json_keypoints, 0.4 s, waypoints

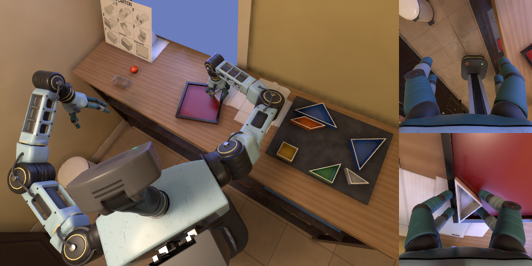R 501 -413 39, 0 0 -100, 68 73 0, 44, tips 19 -30 131, 19 30 131, -19 30 131, -19 -30 131. L 559 149 269, 0 0 -100, 0 -100 0, 112, tips 19 66 131, 19 -66 131, -19 -66 131, -19 66 131. Base. Camera -87 -140 963, 43 -8 -90, -47 -87 -15
{"right": {"points": [501.5, -412.4, 158.8, 479.7, -436.2, 38.8, 523.2, -389.1, 38.8], "thumb": [18.5, -30.0, 131.2], "index": [18.6, 30.4, 130.8], "middle": [-18.6, 30.2, 131.0], "ring": [-18.6, -30.4, 130.9]}, "left": {"points": [559.6, 148.8, 388.9, 559.3, 83.1, 268.8, 559.3, 214.8, 269.0], "thumb": [18.6, 66.1, 131.0], "index": [18.6, -66.1, 131.0], "middle": [-18.6, -66.1, 131.0], "ring": [-18.6, 66.1, 131.0]}, "base": [0.0, 0.0, 0.000]}

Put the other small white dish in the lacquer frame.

{"right": {"points": [495.2, -420.4, 182.2, 473.2, -444.5, 62.2, 517.3, -396.7, 62.1], "thumb": [18.5, -29.7, 130.2], "index": [18.6, 31.6, 130.8], "middle": [-18.6, 30.5, 131.0], "ring": [-18.6, -29.8, 130.7]}, "left": {"points": [559.7, 149.5, 388.7, 559.5, 83.7, 268.7, 559.5, 215.4, 268.8]}, "base": [0.2, -0.1, 0.001]}
